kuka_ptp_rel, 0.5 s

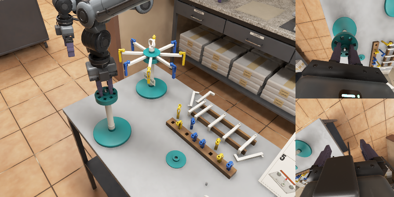R joints 29 -2 -3 74 -2 -98 6, 608 -210 1024, 9 0 -100, 0 -100 0, 94. L joints 93 23 -121 81 -61 7 -124, 536 170 1040, -1 0 -100, -100 6 1, 26. Torso joints 699. Base. Camera 643 820 1594, -28 -68 -68, -92 39 0

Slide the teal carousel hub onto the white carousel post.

L: PTP_REL {A1 -1.28, A2 -0.57, A3 -0.41, A4 -1.31, A5 0.95, A6 -0.39, A7 -0.46}
L: GRIP(0.4)
